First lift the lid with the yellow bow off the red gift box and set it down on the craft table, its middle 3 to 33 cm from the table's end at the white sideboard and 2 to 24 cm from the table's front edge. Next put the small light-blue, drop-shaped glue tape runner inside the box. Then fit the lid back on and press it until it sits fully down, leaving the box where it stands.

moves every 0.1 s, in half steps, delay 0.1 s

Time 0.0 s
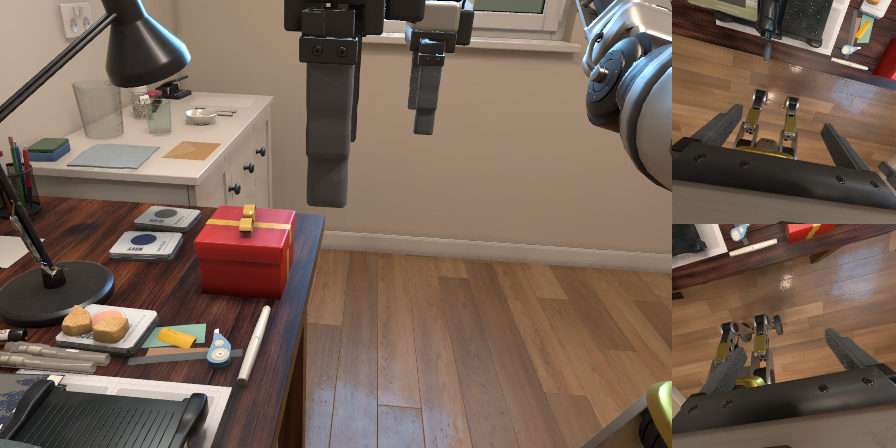C527 R529535394500600500508500600110e589483434 L503525322500600500508500600110e507483251

hold
R499500502
R492498509498506503500
R480496520494516506500
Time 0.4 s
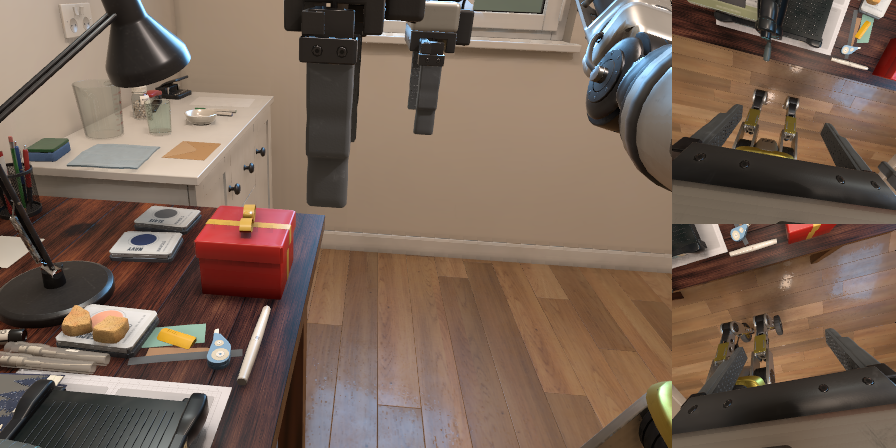C527 R529535394500600500508500600110e589484434 L503525322500600500508500600110e507483251

R468496534491526511500
R457498546487536513500e504550522
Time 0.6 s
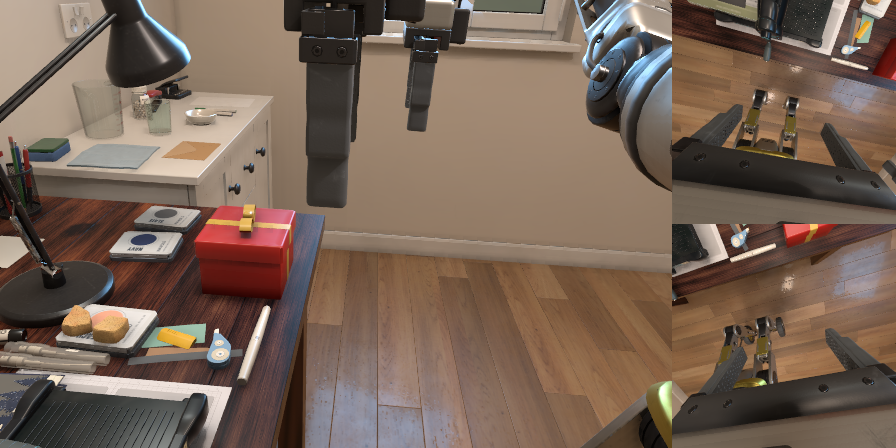C527 R527534396498600498513502599110e590485435 L503525321500600500508500600110e507483251

R449502559484546513500e500566526
R442510572482552512500e492574526
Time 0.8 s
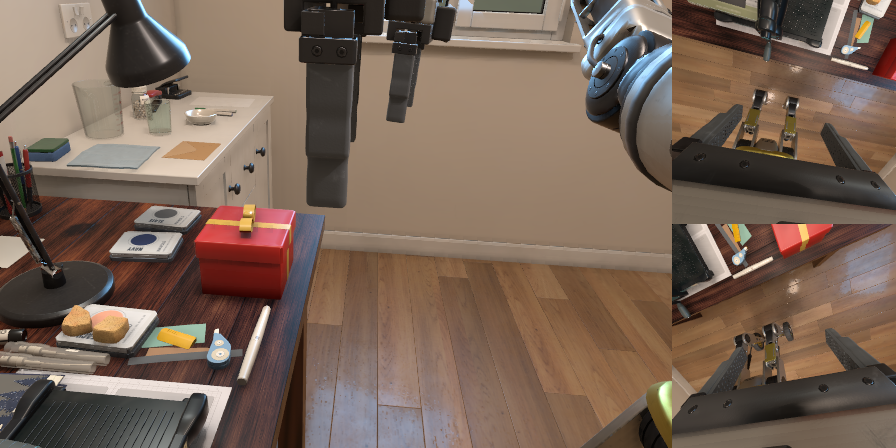C527 R523534401492600494526508596110e590490437 L503525321500600500508500600110e507483251

R437524581479556510500e486582524
R435540584478560504500e474588521
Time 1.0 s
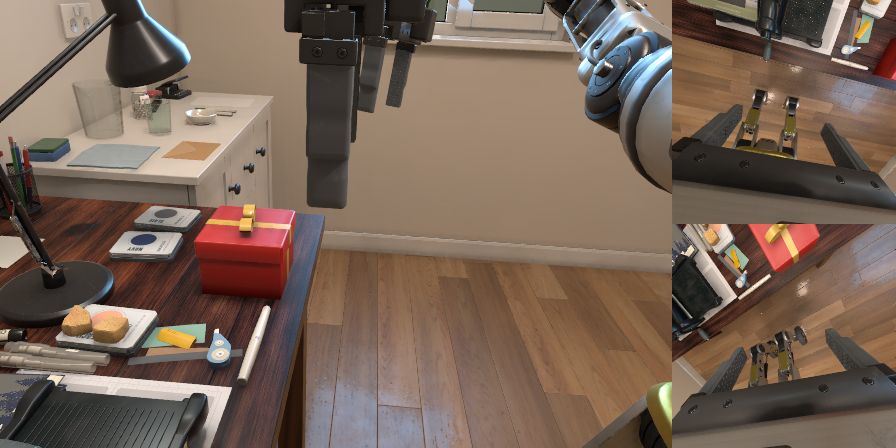C527 R517535409486598489543516589110e590498440 L503525322500600500508500600110e507483251

R433556580478562500500e459590518
R428572570480562494500e446588510
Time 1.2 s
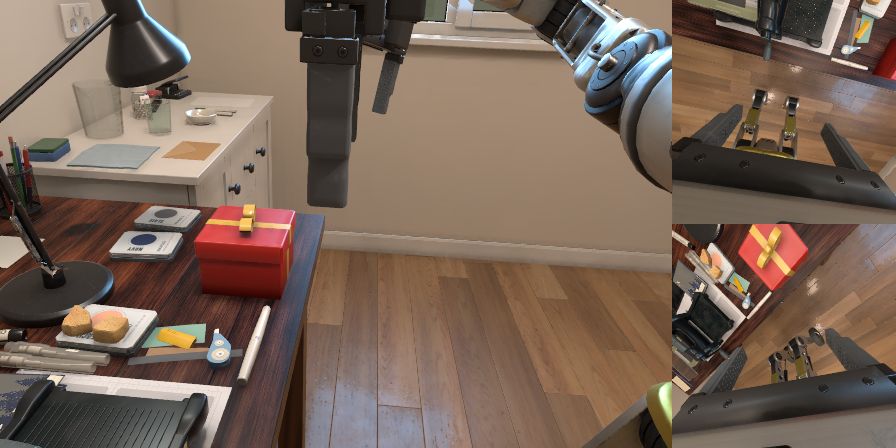C527 R510539418481597484561525576110e587508442 L504525322500600500508500600110e507483251

R423584555484558487500e431582502
R424592538489554481500e421572493
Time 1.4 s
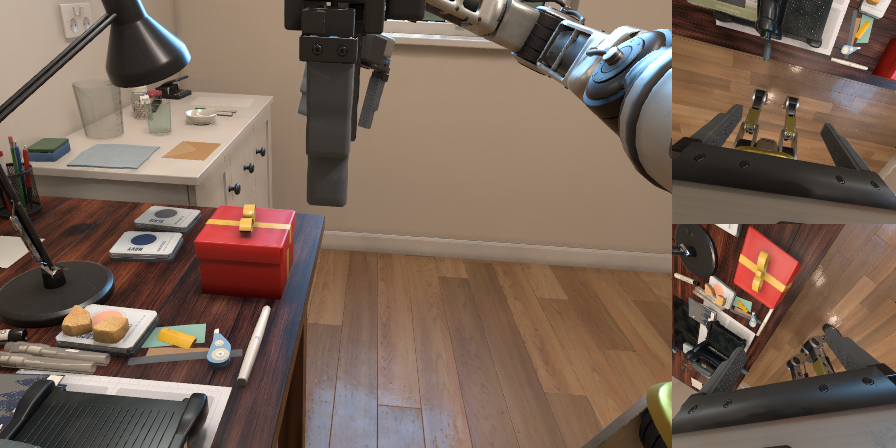C527 R502546425479596480576529558110e581517443 L504524322500600500508500600110e507483251

R422588523494548479500e415558484
R427582509502542479500e412546477
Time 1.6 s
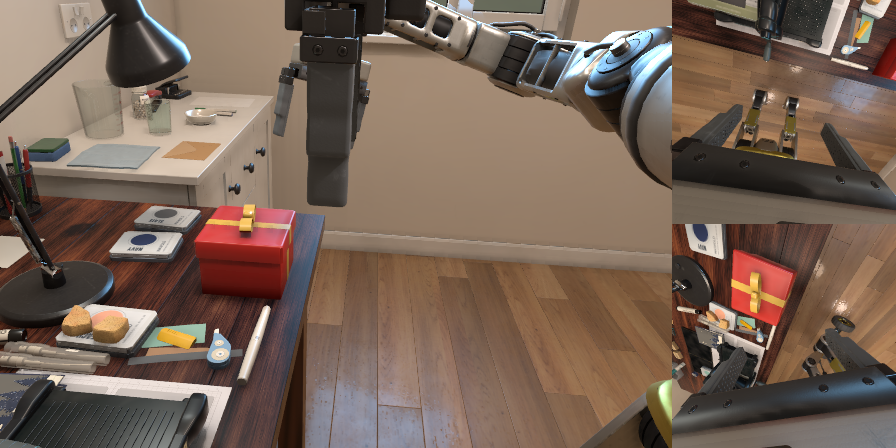C527 R494556430482596479588526540110e573525443 L503525322500600500508500600110e507483251

R431572500509538479500e415532472
R437558494513532480500e417520469
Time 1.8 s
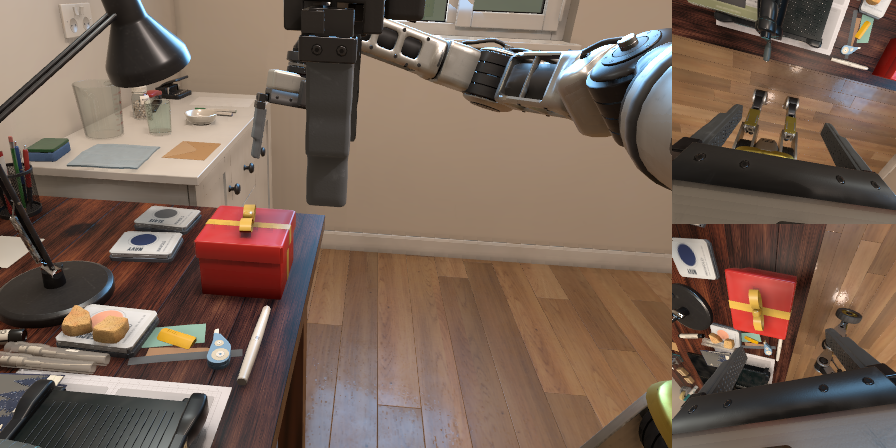C527 R486565431486597481595518525110e563530440 L503524322500600500508500600110e507482251

R445544492515526484500e424510469
R452530492518522488500e438502471
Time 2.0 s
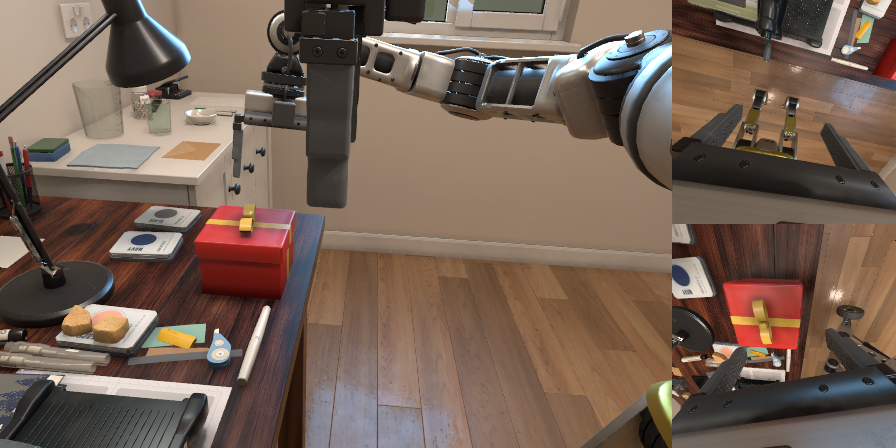C527 R480571431492599486599509514110e554533437 L503525322500600500508500600110e507483251

R463518495516518491500e450498474
R472510496513512494500e463496480
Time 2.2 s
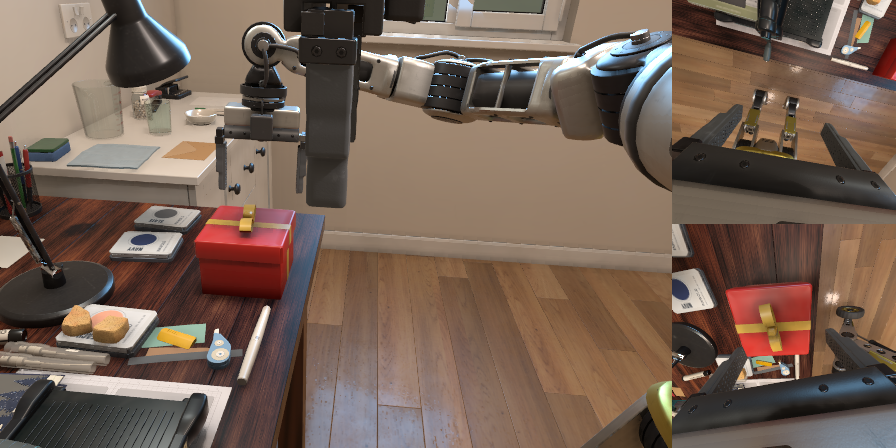C527 R474575430497600493600504506110e547533434 L503525322500600500508500600110e507483251

R482506498509508497500e477496487
R493502500506504499500
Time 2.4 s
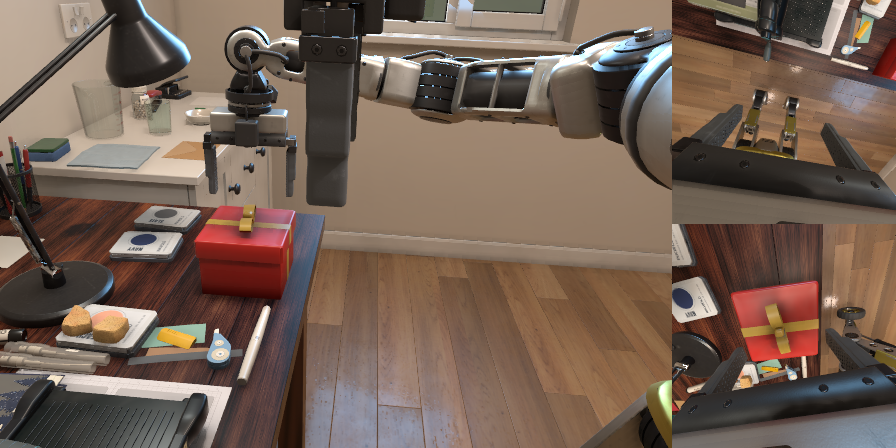C527 R471576429499600498600501501110e543533432 L503525322500600500508500600110e507482251

hold
hold
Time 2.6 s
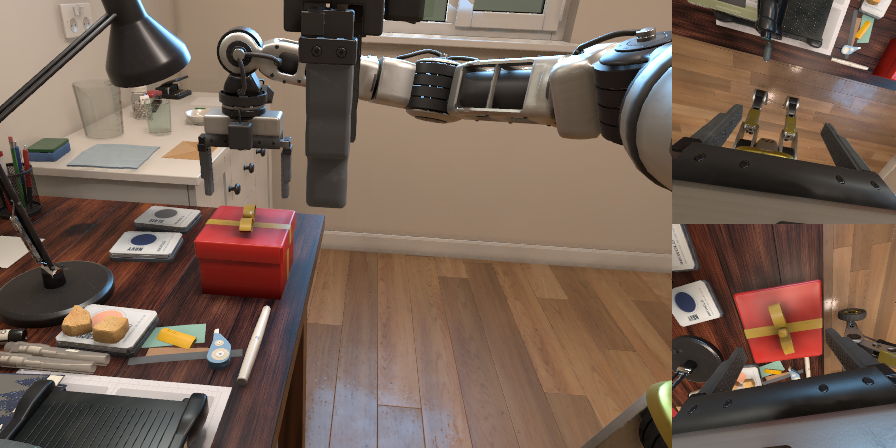C527 R470576429500600500600500499110e541533431 L503525322500600500508500600110e507483251

hold
R500504500500500500460
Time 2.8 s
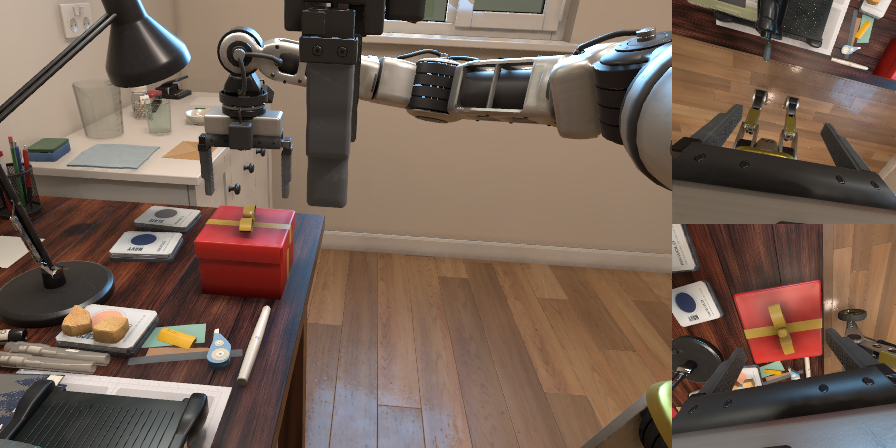C527 R470576429500600500600500499110e541533431 L503525322500600500508500600110e507483251

R499520497500500500460
R499540497500500500460
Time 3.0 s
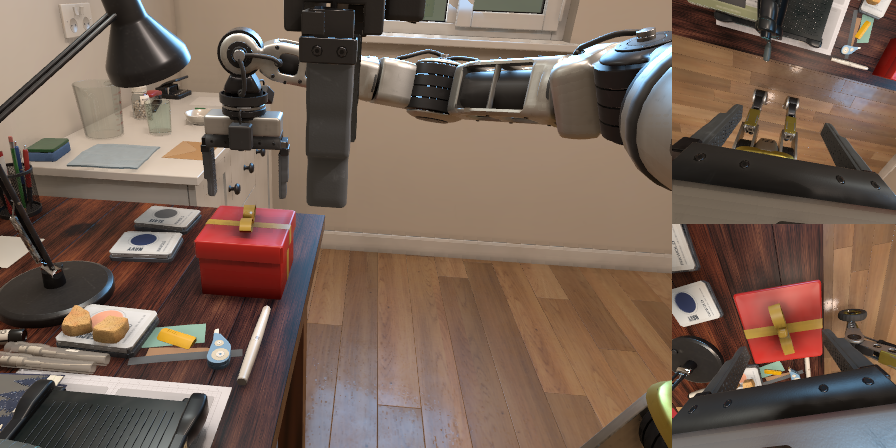C527 R470577429500600500600500499086e541533431 L503525322500600500508500600110e507483251

R501548498500500500474
R502544501
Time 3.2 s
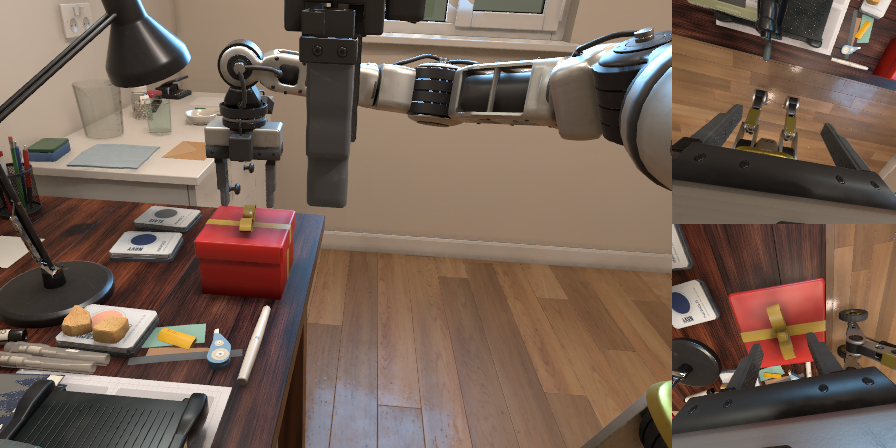C527 R470582429500600500600500499047e542534431 L503525322500600500508500600110e507483251

R501534503
R499524502
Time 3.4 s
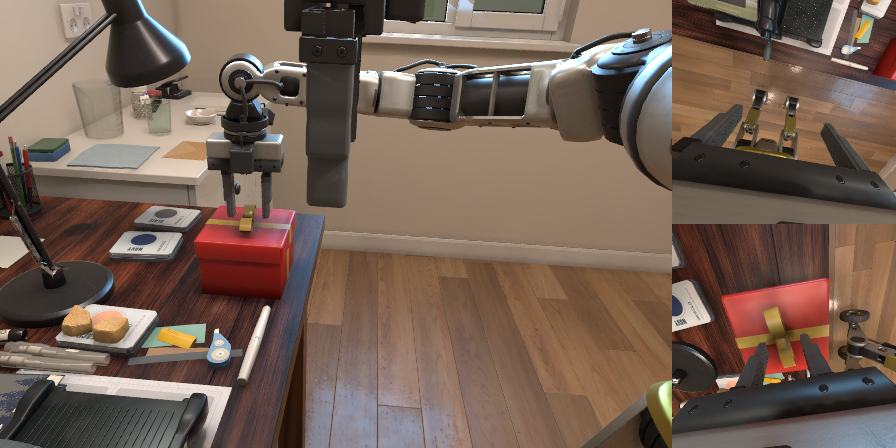C527 R470586429500600500600500499045e542536431 L503525322500600500508500600110e507483251

R500514500
hold
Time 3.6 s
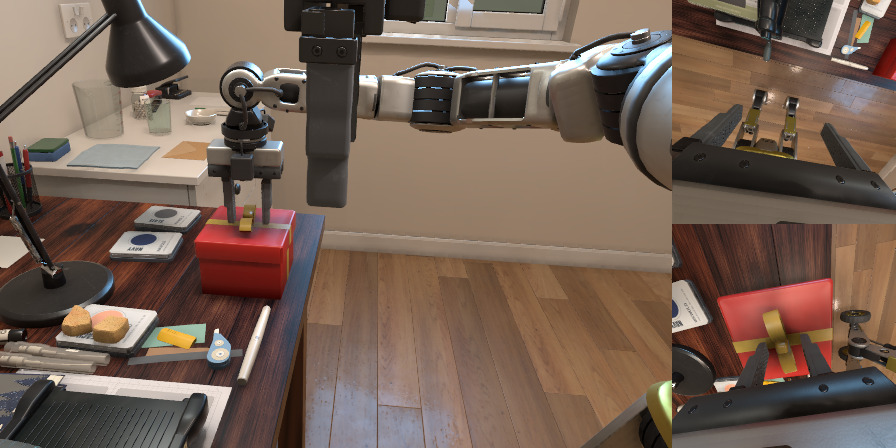C527 R470588429500600500600500499045e542537430 L503525322500600500508500600110e507483251

hold
hold
R500500500500500500460
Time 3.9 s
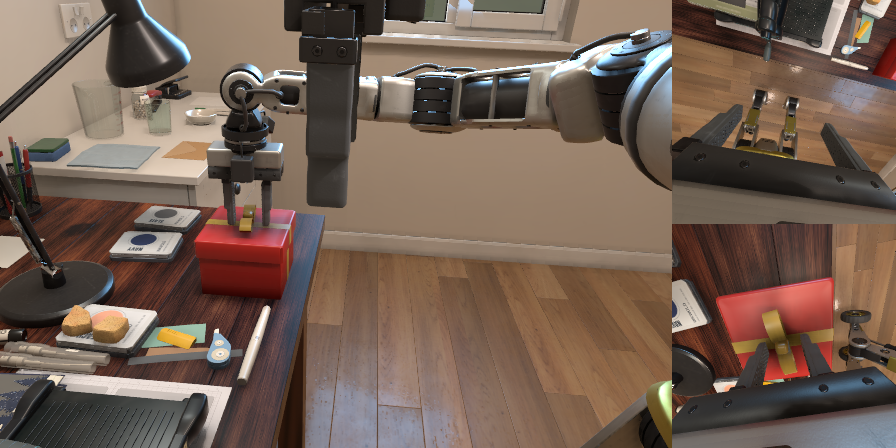C527 R470589429500600500600500499045e542537430 L503525322500600500508500600110e507483251

R500500500500500500460
R500500500500500500467
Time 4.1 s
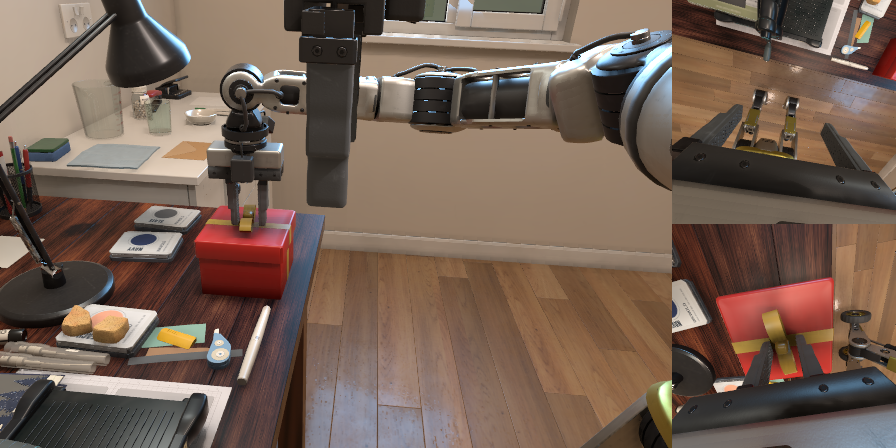C527 R470589429500600500600500499019e542537430 L503525322500600500508500600110e507483251

hold
hold
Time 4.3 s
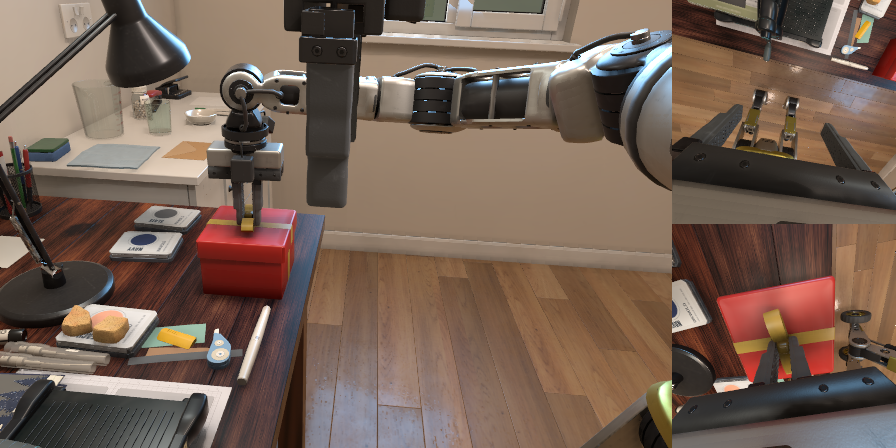C527 R470589429500600500600500499016e542537430 L503525322500600500508500600110e507483251

hold
R502494501
R502484501
R500470500
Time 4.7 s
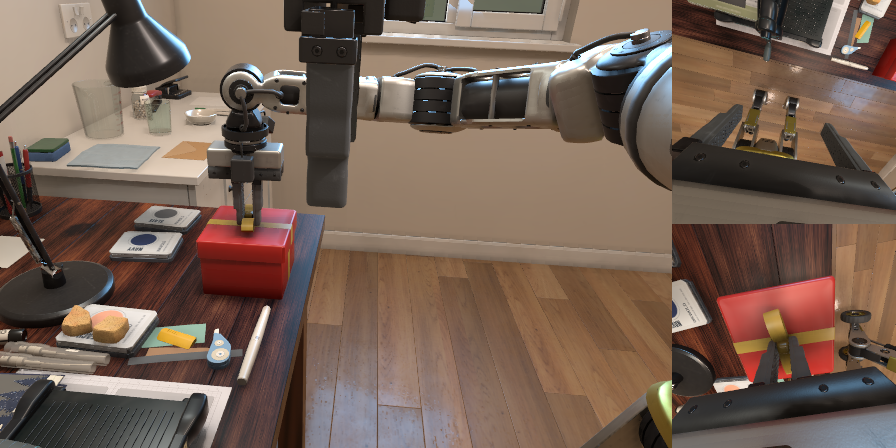C527 R470588429500600500600500499015e542537430 L503525322500600500508500600110e507483251

R498460499
R500458500
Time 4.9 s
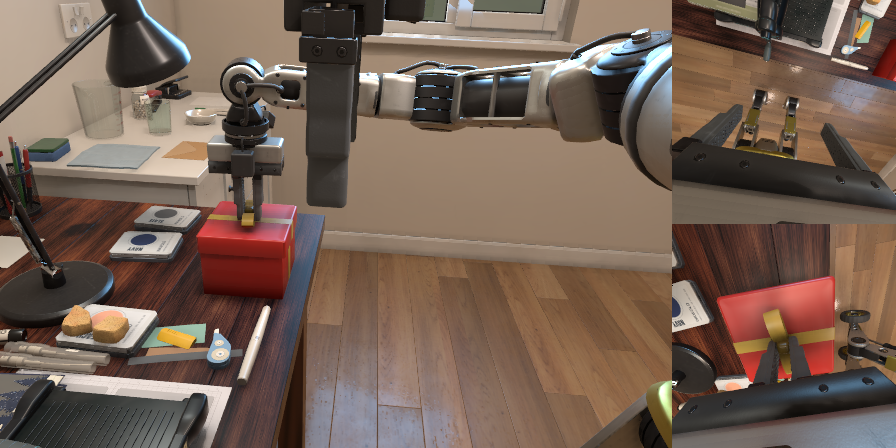C527 R470585429500600500600500499015e542536431 L503525322500600500508500600110e507483251

R499462502
R499474502
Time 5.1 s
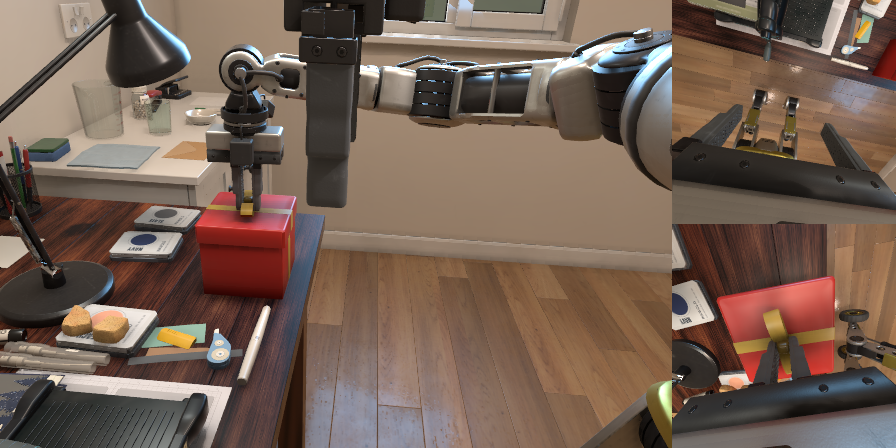C527 R470581429500600500600500499015e542534431 L503525322500600500508500600110e507483251

R498488499
hold
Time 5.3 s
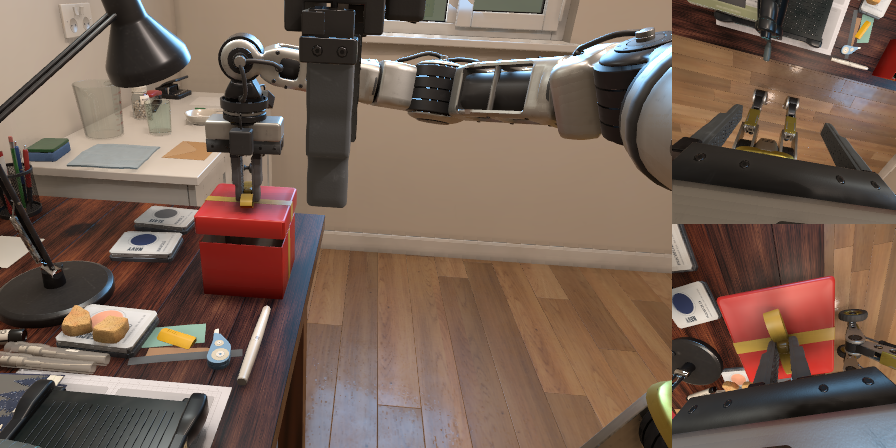C527 R470578429500600500600500499015e542533431 L503525322500600500508500600110e507483251

R500500500
hold
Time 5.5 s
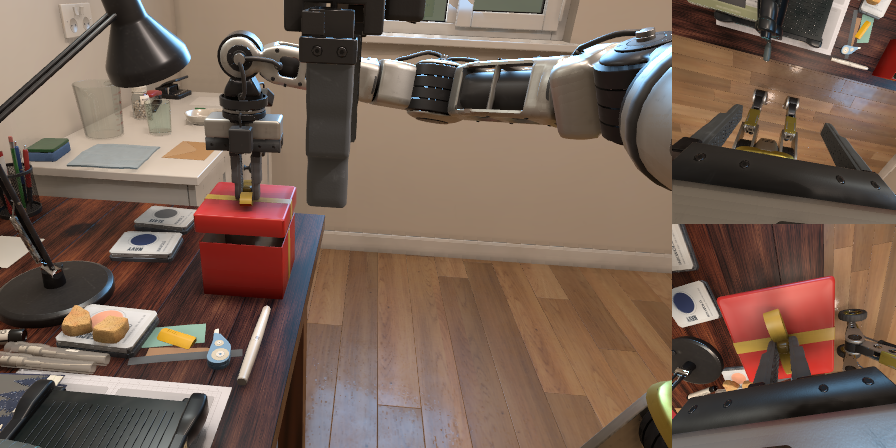C527 R470577429500600500600500499015e541533431 L503525322500600500508500600110e507483251

R503494509
R507484526
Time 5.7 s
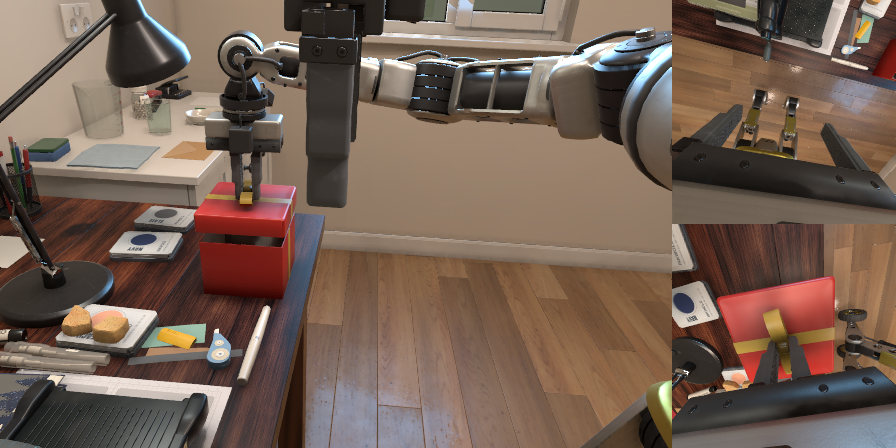C527 R470577429500600500600500499015e542533431 L503525322500600500508500600110e507483251

R512482551
R517490576
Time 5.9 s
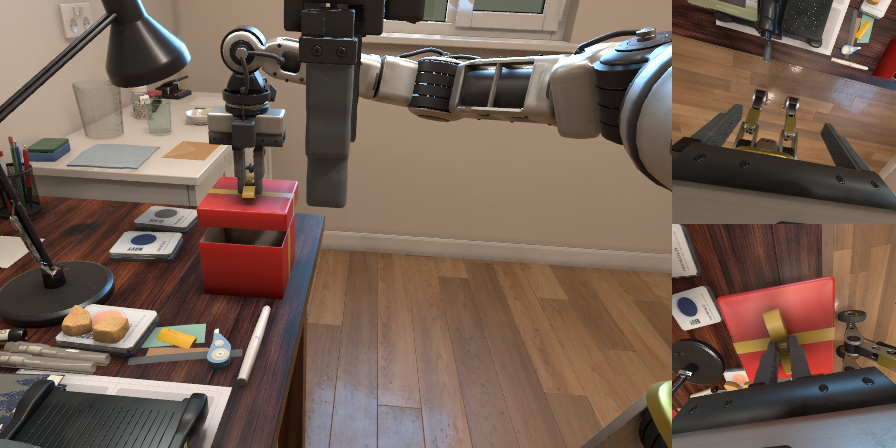C527 R471575433500600500600500499015e542532431 L503525322500600500508500600110e507483251

R520496593
R524496598
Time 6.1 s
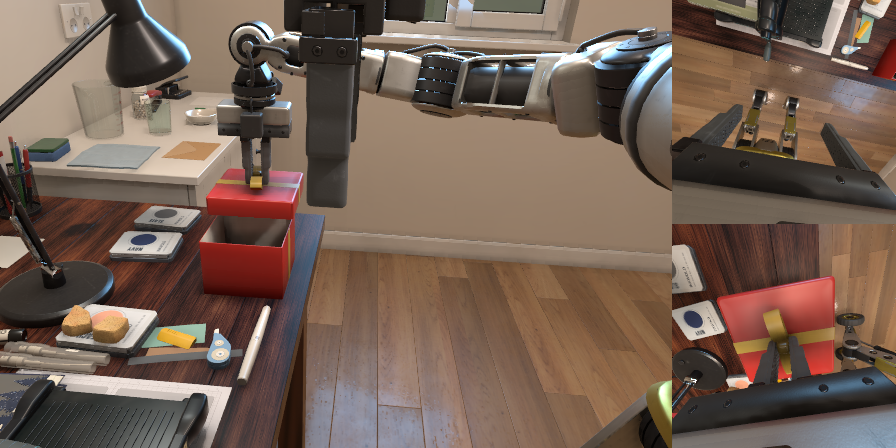C527 R473575442500600500600500499015e544531433 L503525322500600500508500600110e507483251

R527498597502500501500
R528504595
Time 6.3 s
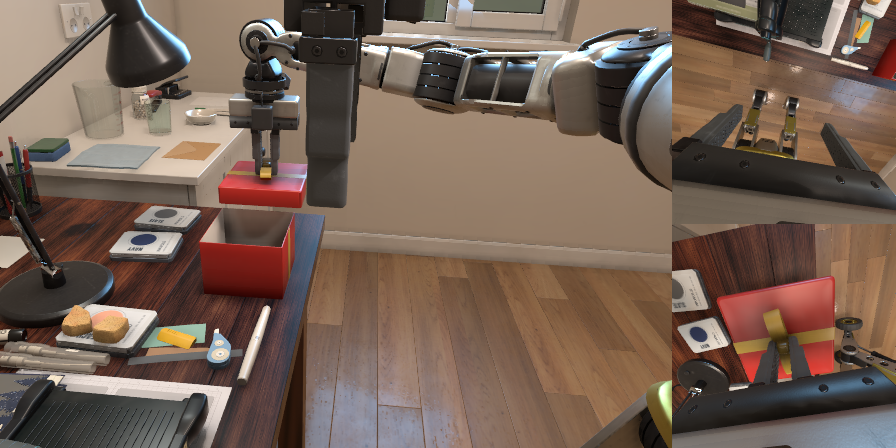C527 R476574452500600500600500499015e545529433 L503525322500600500508500600110e507483251

R525532574
R515570543
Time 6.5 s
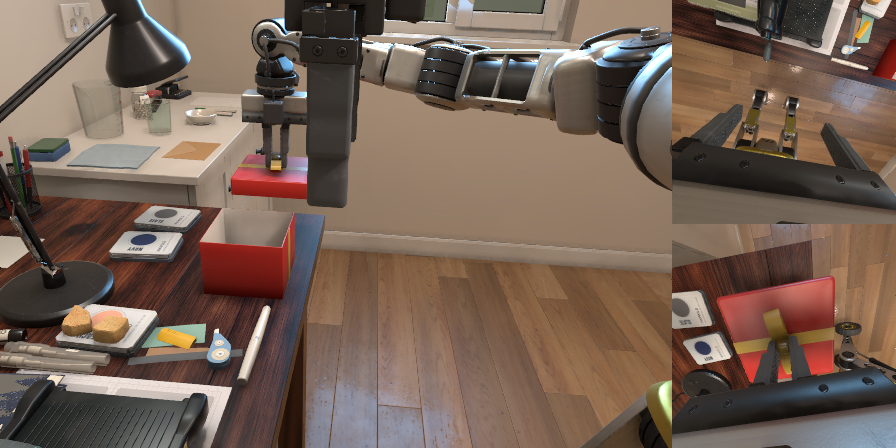C527 R479575462499600500600501499015e545528434 L503525322500600500508500600110e507483251

R507598519
R503606507
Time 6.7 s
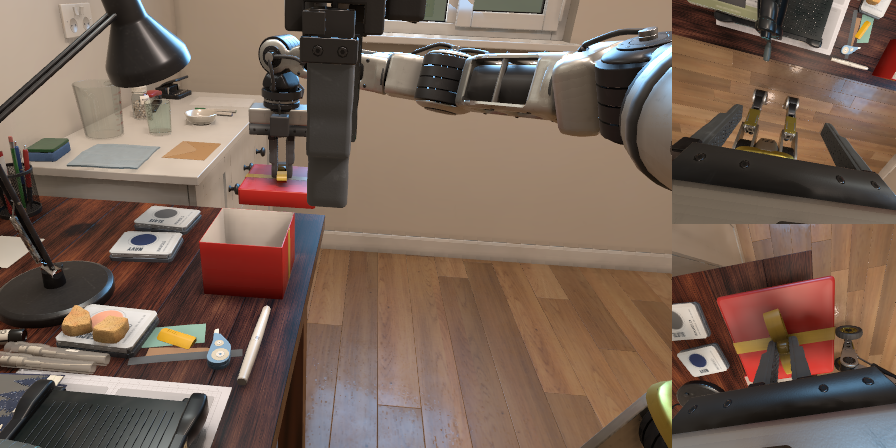C527 R481584466500600500600500499015e545530434 L503525322500600500508500600110e507483251

R505592503
R504570501
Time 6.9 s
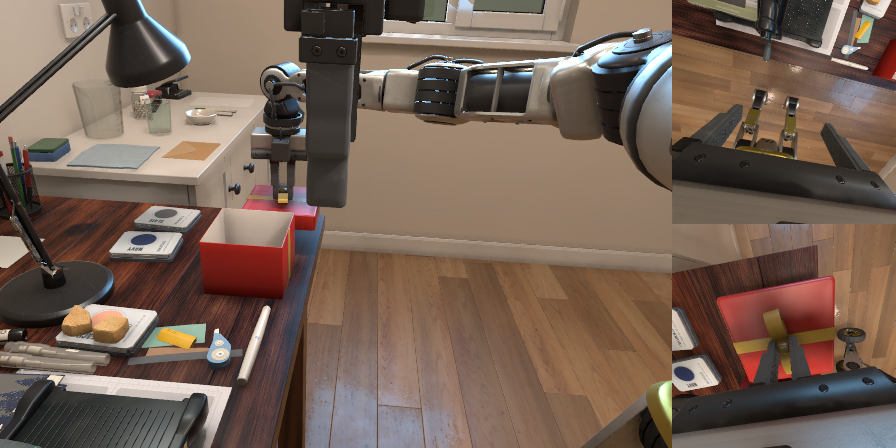C527 R481596466500600500600500499015e545534433 L503525322500600500508500600110e507483251

R503548499
R503536499
